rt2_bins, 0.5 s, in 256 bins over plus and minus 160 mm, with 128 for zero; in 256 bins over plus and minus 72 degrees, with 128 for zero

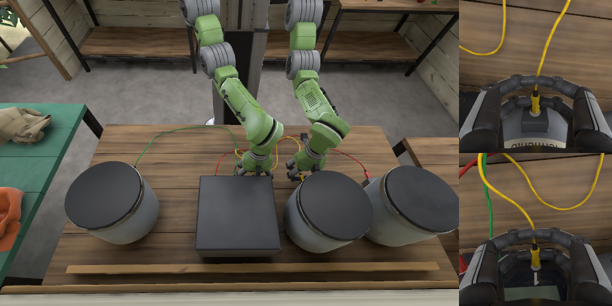R 604 28 38, -1 1 -100, 6 100 1, 0, tips 18 -8 132, 18 4 131, -18 11 129, -18 -13 129. L 602 193 38, 0 0 -100, -7 100 0, 0, tips 18 7 132, 18 -5 131, -18 -12 130, -18 12 129. Base. Camera 943 -80 709, -55 3 -84, 2 100 2

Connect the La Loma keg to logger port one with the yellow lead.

0 129 127 130 128 128 128 255 128 128 128 128 128 128 128 128 128 128 128 128 130 128 130 128 128 128 255 128 128 128 128 128 128 128 128 128 128 128 128 128 128 128
